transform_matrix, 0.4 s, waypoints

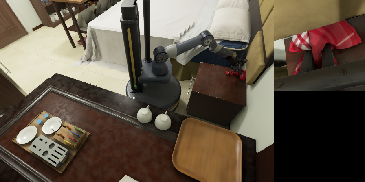R 819 64 21, 65 -23 -73, -34 -94 0, 11. Base. Camera 33 -1028 996, -13 64 -75, 99 11 -8
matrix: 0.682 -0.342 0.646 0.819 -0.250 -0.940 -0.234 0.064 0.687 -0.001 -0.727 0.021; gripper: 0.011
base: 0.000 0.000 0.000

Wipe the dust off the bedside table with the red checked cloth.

matrix: 0.611 -0.328 0.721 0.862 -0.215 -0.945 -0.248 0.128 0.762 -0.003 -0.647 0.018; gripper: 0.006
